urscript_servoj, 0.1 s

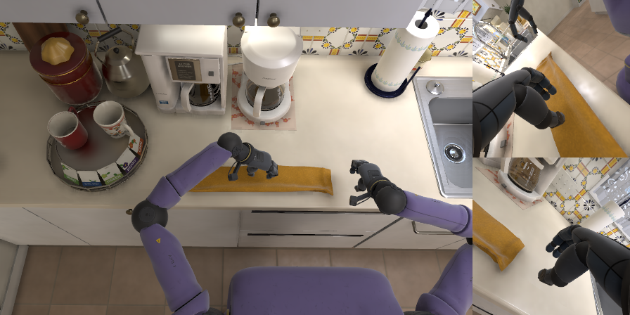R joints 103 48 -74 126 58 -92 73, 524 -182 103, 13 0 -99, 99 1 13, 36, tips 16 14 105, 26 66 106, 7 66 106. L joints 110 35 -94 86 122 -63 -44, 559 109 54, 0 0 -100, -3 100 -1, 37, tips 17 -14 106, 26 -66 106, 7 -66 106. Torso joints 236. Camera 122 198 1114, 42 -1 -91, 1 -100 1
servoj([1.8023, 0.8404, -1.2859, 2.2068, 1.0130, -1.6130, 1.2760]) # right
rq_move(144) # right
set_thumb([0.016, 0.014, 0.105]) # right
set_index([0.026, 0.066, 0.106]) # right
set_middle([0.007, 0.066, 0.106]) # right
servoj([1.9251, 0.6195, -1.6383, 1.5004, 2.1254, -1.1006, -0.7600]) # left
rq_move(141) # left
set_thumb([0.017, -0.014, 0.106]) # left
set_index([0.026, -0.066, 0.106]) # left
set_middle([0.007, -0.066, 0.106]) # left
set_torso([0.236])

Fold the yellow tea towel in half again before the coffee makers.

set_thumb([0.016, 0.015, 0.105]) # right
set_index([0.026, 0.066, 0.107]) # right
servoj([1.8868, 0.6020, -1.6351, 1.4812, 2.1172, -1.0954, -0.7994]) # left
rq_move(142) # left
set_index([0.026, -0.067, 0.106]) # left
set_middle([0.007, -0.067, 0.106]) # left
